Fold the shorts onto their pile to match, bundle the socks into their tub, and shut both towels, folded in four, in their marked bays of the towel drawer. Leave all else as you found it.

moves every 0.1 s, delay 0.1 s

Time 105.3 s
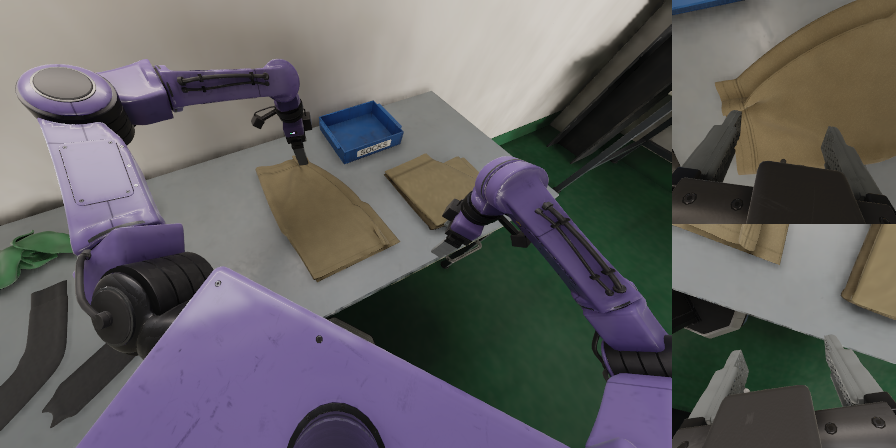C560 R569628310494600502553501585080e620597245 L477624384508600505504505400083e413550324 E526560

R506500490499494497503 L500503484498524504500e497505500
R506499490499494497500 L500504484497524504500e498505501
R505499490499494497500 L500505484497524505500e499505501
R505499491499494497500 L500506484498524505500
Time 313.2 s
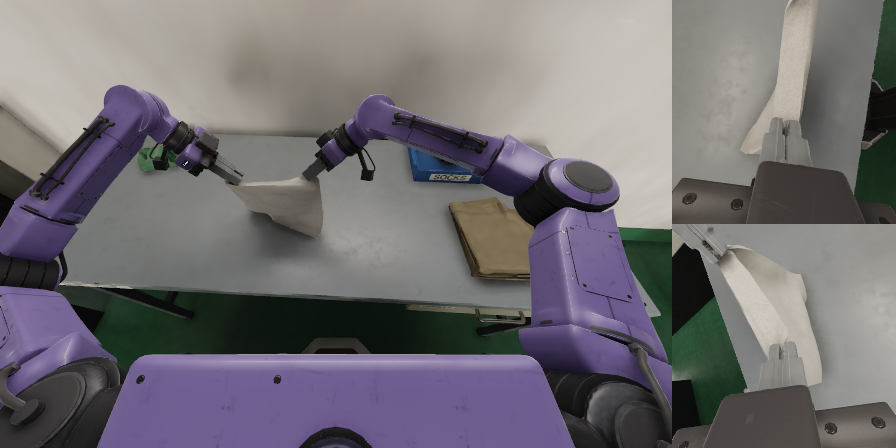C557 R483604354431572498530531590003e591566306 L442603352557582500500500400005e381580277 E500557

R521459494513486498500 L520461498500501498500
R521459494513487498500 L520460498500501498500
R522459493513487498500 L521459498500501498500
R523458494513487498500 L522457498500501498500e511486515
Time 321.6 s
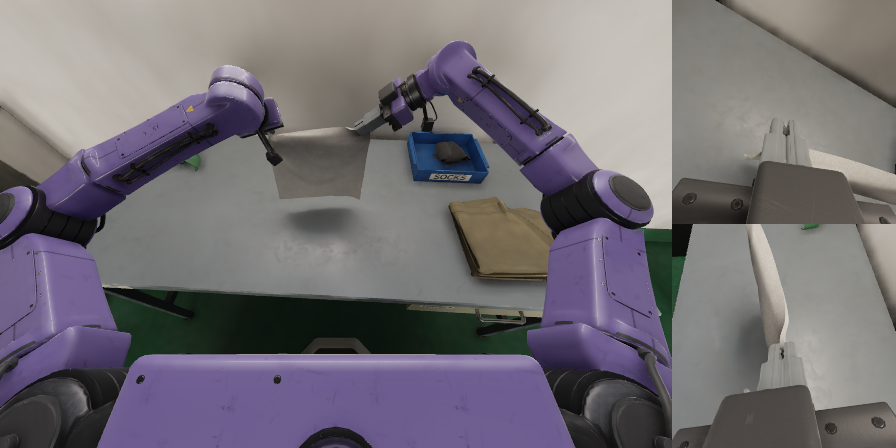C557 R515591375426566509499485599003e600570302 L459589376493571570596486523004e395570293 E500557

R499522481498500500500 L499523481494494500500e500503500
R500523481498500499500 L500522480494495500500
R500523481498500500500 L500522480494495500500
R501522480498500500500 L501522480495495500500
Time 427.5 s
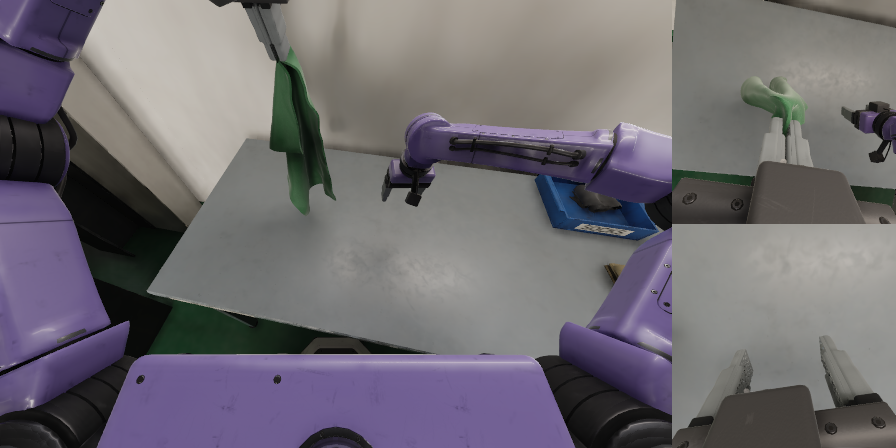C557 R543622350500599517600499503070e609547290 L480538355512593535597496476005e417535295 E500557

hold
hold
hold
hold
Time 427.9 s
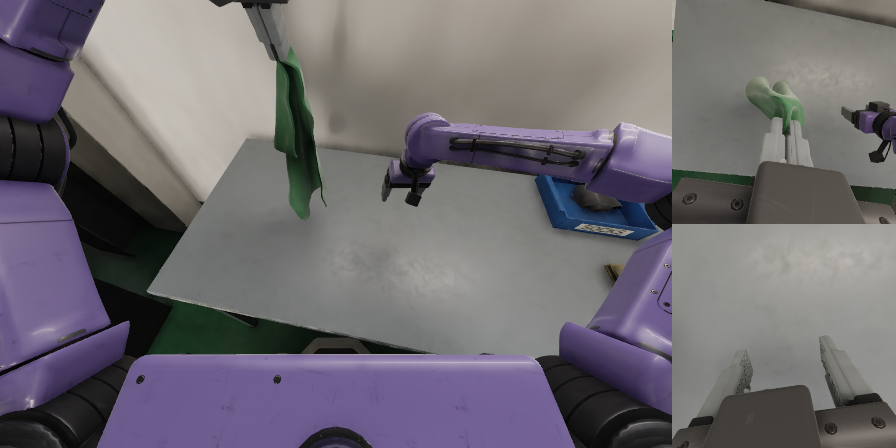C557 R543622350500599517600499503070e609547290 L480538355512593535597496476005e417535295 E500557

hold
hold
hold
hold
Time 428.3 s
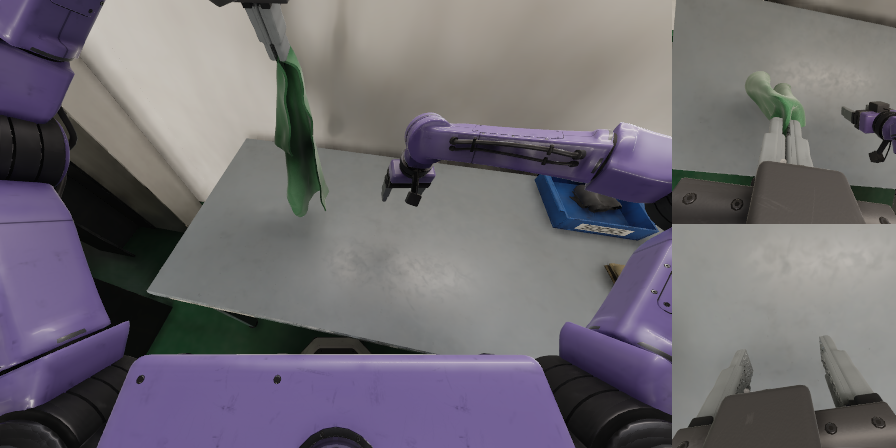C557 R543622350500599517600499503070e609547290 L480538355512593535597496476005e417535295 E500557

hold
hold
hold
hold
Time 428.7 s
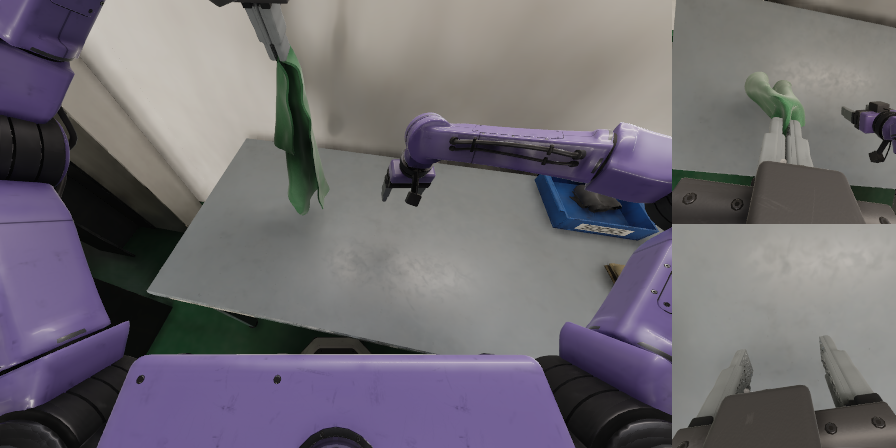C557 R543622350500599517600499503070e609547290 L480538355512593535597496476005e417535295 E500557

hold
hold
hold
hold
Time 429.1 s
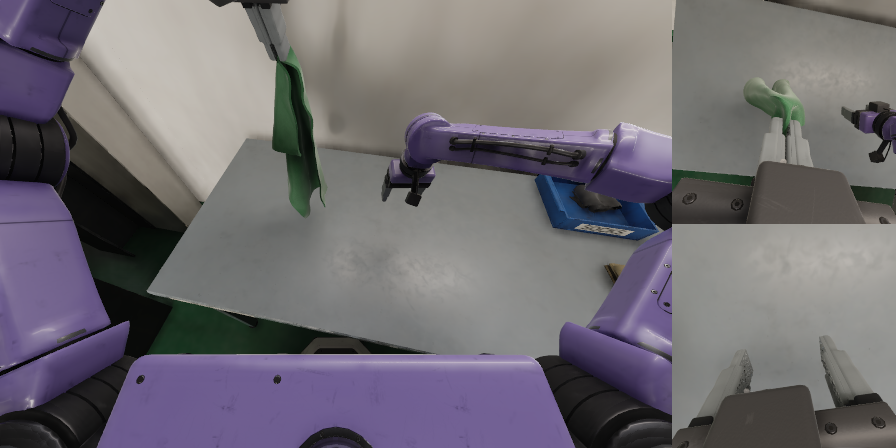C557 R543622350500599517600499503070e609547290 L480538355512593535597496476005e417535295 E500557

hold
hold
hold
hold
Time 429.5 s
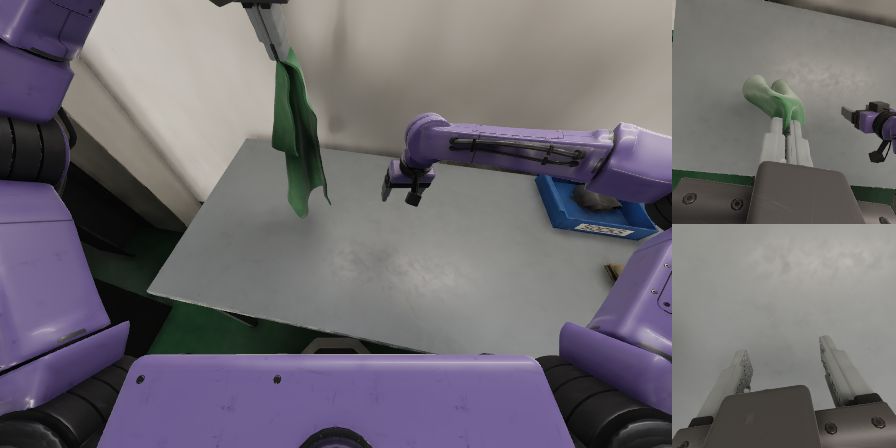C557 R543622350500599517600499503070e609547290 L480538355512593535597496476005e417535295 E500557

hold
hold
hold
hold
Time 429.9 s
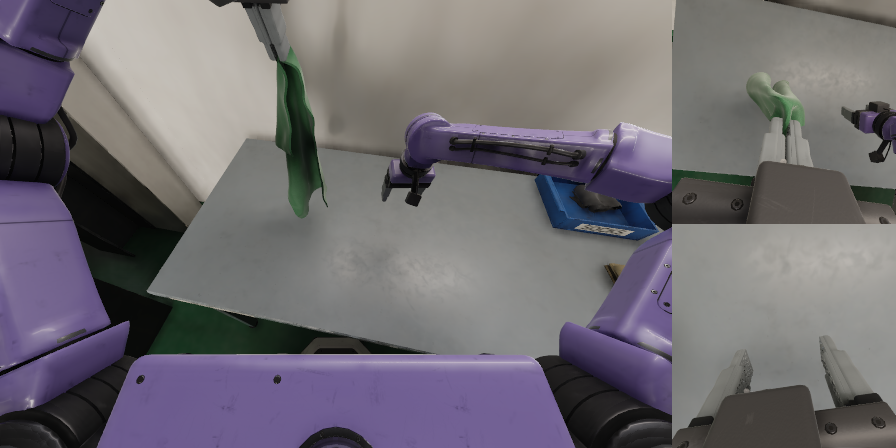C557 R543622350500599517600499503070e609547290 L480538355512593535597496476005e417535295 E500557

hold
hold
hold
hold
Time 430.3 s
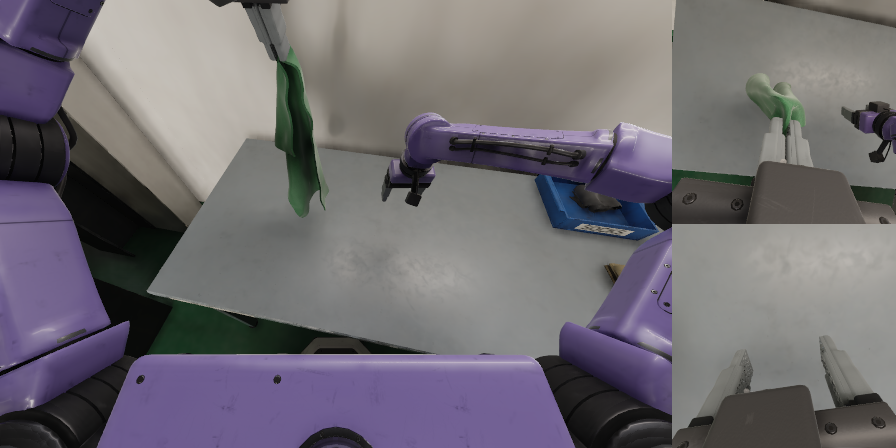C557 R543622350500599517600499503070e609547290 L480538355512593535597496476005e417535295 E500557

hold
hold
hold
hold
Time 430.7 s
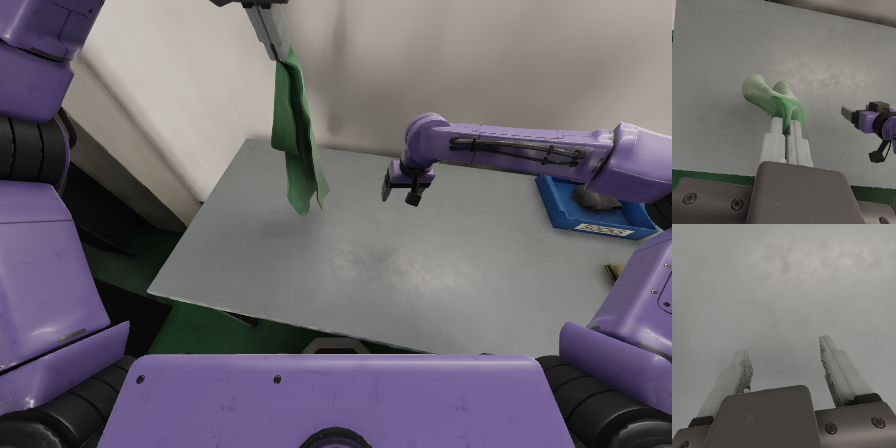C557 R543622350500599517600499503070e609547290 L480538355512593535597496476005e417535295 E500557

hold
hold
hold
hold
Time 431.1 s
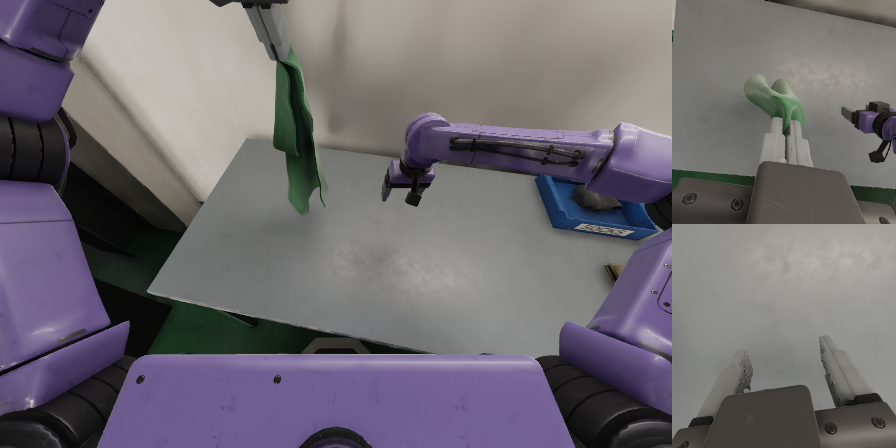C557 R543622350500599517600499503070e609547290 L480538355512593535597496476005e417535295 E500557

hold
hold
hold
hold
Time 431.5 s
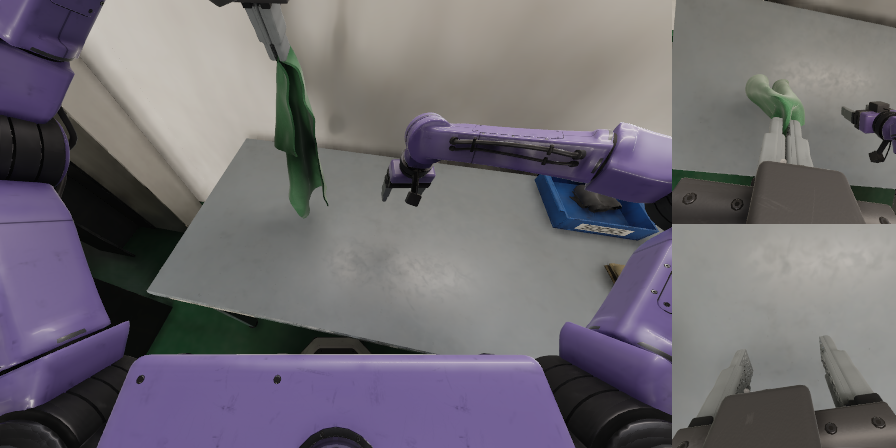C557 R543622350500599517600499503070e609547290 L480538355512593535597496476005e417535295 E500557

hold
hold
hold
hold
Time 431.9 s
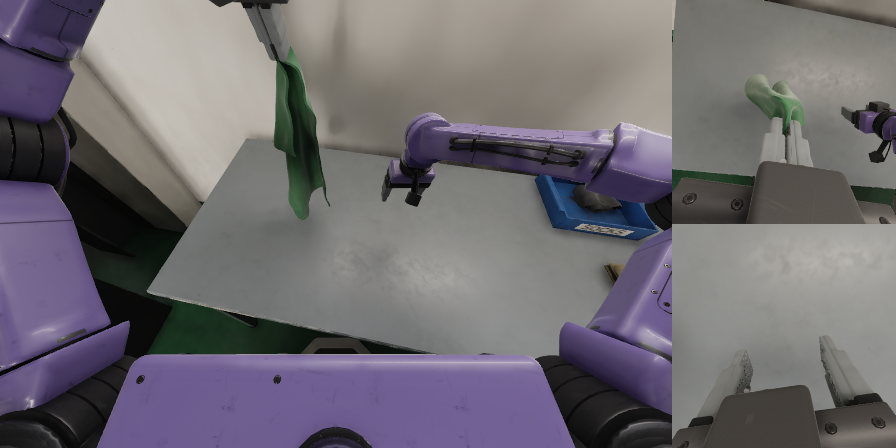C557 R543622350500599517600499503070e609547290 L480538355512593535597496476005e417535295 E500557

hold
hold
hold
hold
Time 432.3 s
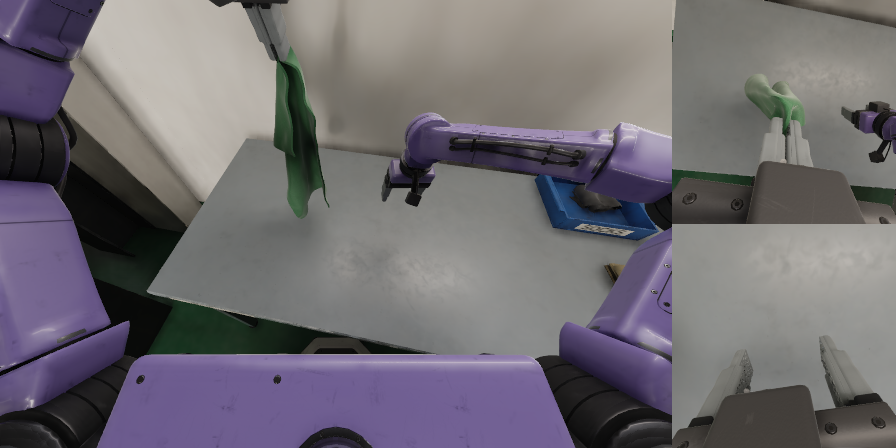C557 R543622350500599517600499503070e609547290 L480538355512593535597496476005e417535295 E500557

hold
hold
hold
hold
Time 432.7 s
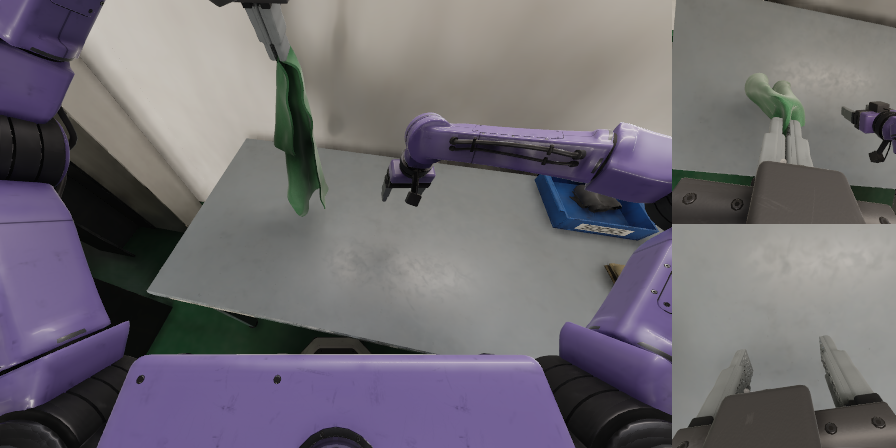C557 R543622350500599517600499503070e609547290 L480538355512593535597496476005e417535295 E500557

hold
hold
hold
hold
hold
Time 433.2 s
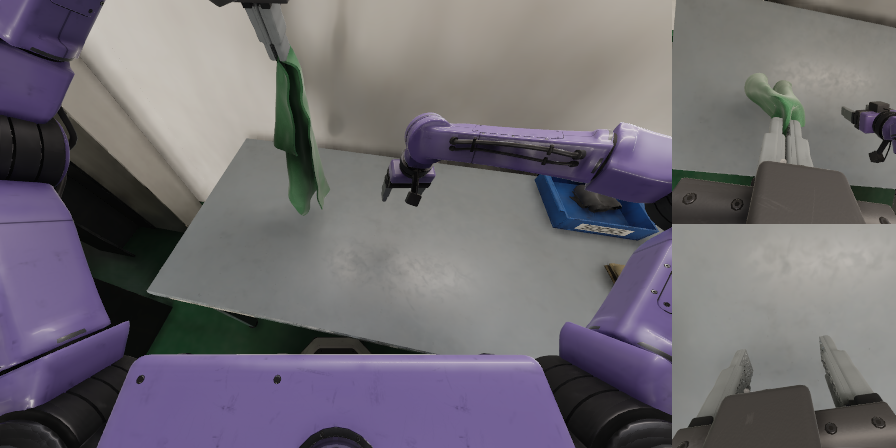C557 R543622350500599517600499503070e609547290 L480538355512593535597496476005e417535295 E500557

hold
hold
hold
hold
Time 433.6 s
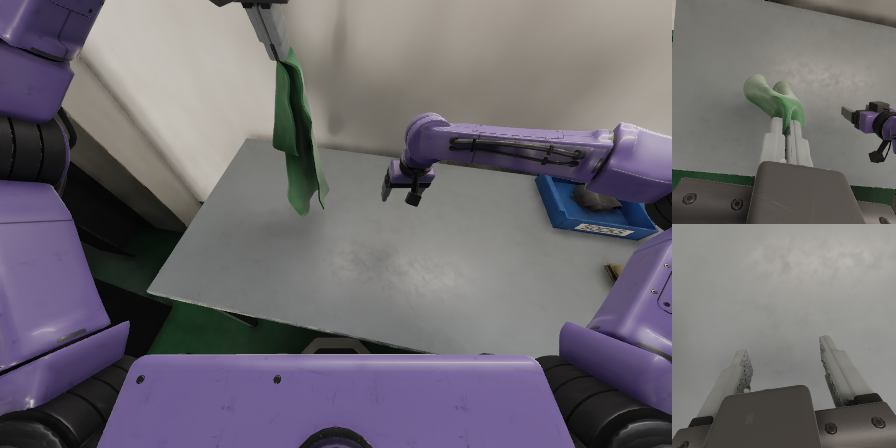C557 R543622350500599517600499503070e609547290 L480538355512593535597496476005e417535295 E500557

hold
hold
hold
hold
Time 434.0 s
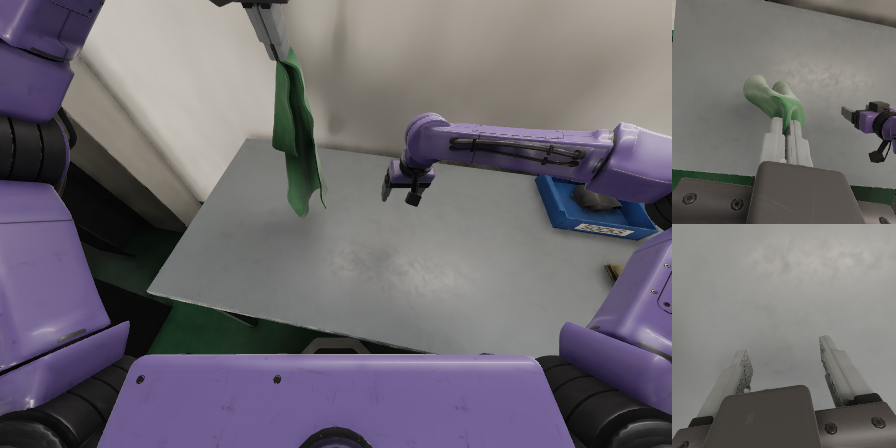C557 R543622350500599517600499503070e609547290 L480538355512593535597496476005e417535295 E500557

hold
hold
hold
hold
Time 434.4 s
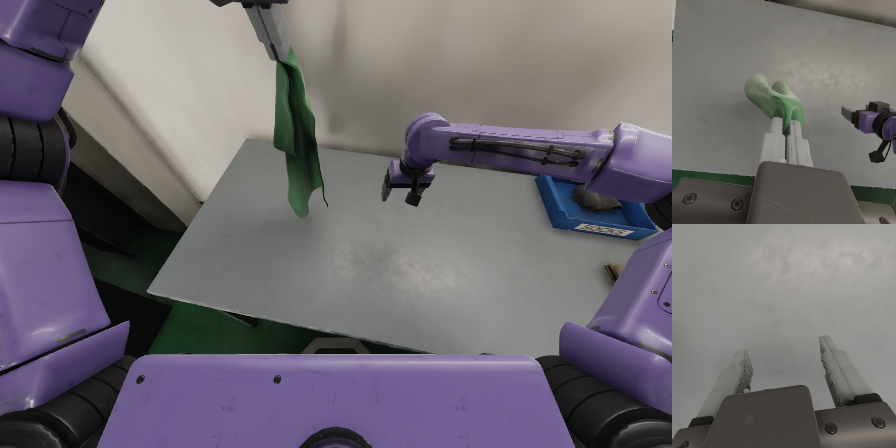C557 R543622350500599517600499503070e609547290 L480538355512593535597496476005e417535295 E500557

hold
hold
hold
hold
R490501498507499501503
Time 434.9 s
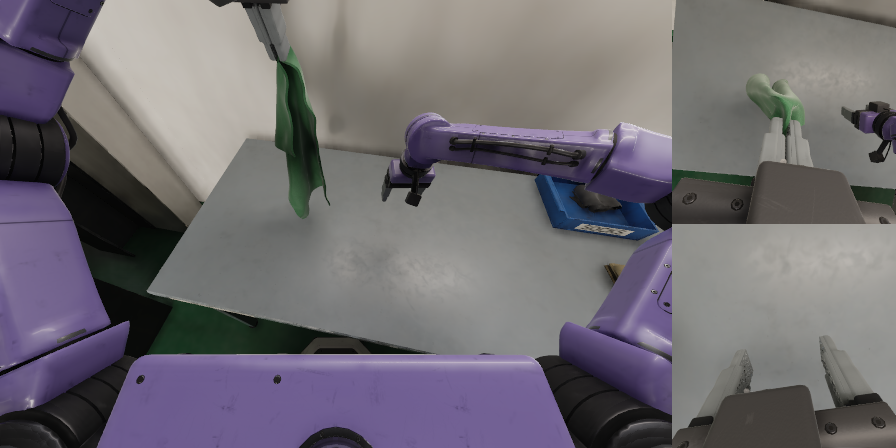C557 R543622350500599517600499503070e609547290 L480538355512593535597496476005e417535295 E500557

R480502497513498502500
R471503495519497503500
R468503495521497503500e497499502
R468503496521496503503
